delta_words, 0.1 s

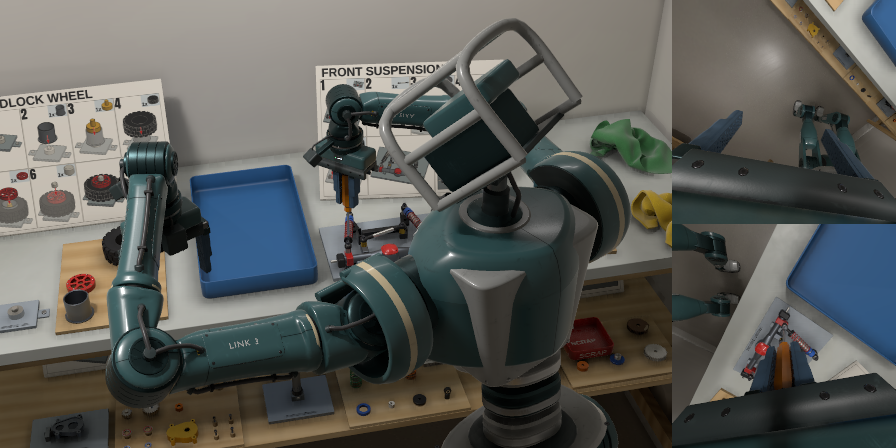R -14 1046 1556, 0 100 0, -83 0 55, 20. L -283 905 1138, 0 100 0, 79 0 62, 110. Base. Camera 1213, -2 58 81, 100 3 0

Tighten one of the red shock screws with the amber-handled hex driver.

R down 1 away 1 ccw 28 close 5 L right 0 B500500500
